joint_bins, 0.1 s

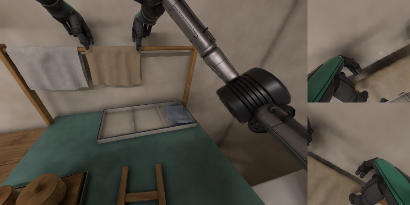R joints 100 7 -46 63 40 -75 35, 688 11 383, 37 22 -90, 91 13 41, 48, tips 15 15 124, 23 78 125, 6 78 125, -10 40 66, -22 39 59. L joints 123 36 -83 63 81 -75 40, 670 206 383, 19 -19 -96, -98 -13 -17, 48, tips 15 -15 124, 24 -79 125, 6 -78 125, -10 -40 66, -22 -40 59. Torso joints 243. Base. Head -6 26. Camera 148 -9 426, 83 -9 -54, -10 -100 1

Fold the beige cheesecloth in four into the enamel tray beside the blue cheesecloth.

128 128 128 129 128 128 128 127 128 128 128 128 128 128 128 128 128 128 128 128 128 128 128 128 128 128 129 128 128 128 129 128 128 128 128 128 128 128 128 128 128 128 128 128 128 128 128 128 128 128 128 128
